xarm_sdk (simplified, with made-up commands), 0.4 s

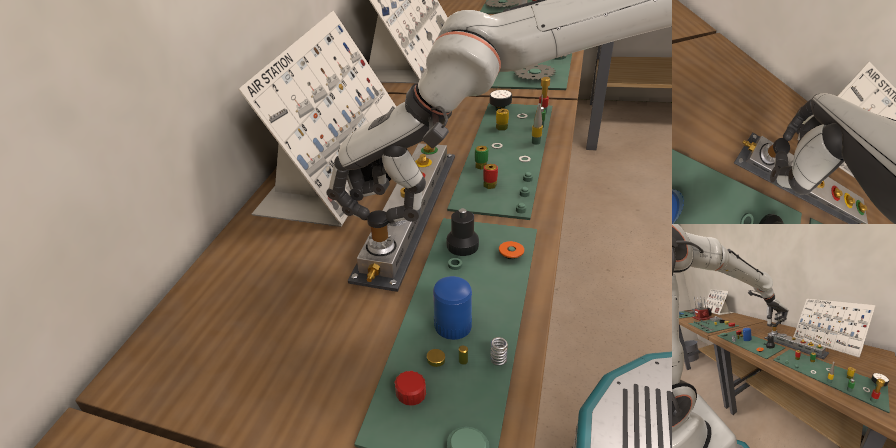R 664 142 85, 0 0 -100, 100 1 0, 14, tips 24 42 155, 25 90 157, 9 64 89, -15 61 79, -31 60 72. Base. Camera 396 801 598, 38 -72 -58, -92 -37 -13
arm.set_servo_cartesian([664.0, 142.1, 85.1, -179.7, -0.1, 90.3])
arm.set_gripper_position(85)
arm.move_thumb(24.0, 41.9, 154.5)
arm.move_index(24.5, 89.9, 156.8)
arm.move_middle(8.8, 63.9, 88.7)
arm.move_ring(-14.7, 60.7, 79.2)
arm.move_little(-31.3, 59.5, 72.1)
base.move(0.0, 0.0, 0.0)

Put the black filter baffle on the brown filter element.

arm.set_servo_cartesian([664.0, 142.5, 85.6, -179.7, -0.1, 90.3])
arm.set_gripper_position(125)
arm.move_thumb(23.4, 36.4, 154.5)
arm.move_index(23.9, 95.3, 156.5)
arm.move_middle(8.8, 63.4, 90.1)
arm.move_ring(-14.3, 60.5, 79.6)
arm.move_little(-30.9, 59.0, 73.1)
base.move(-0.2, -0.2, 0.0)
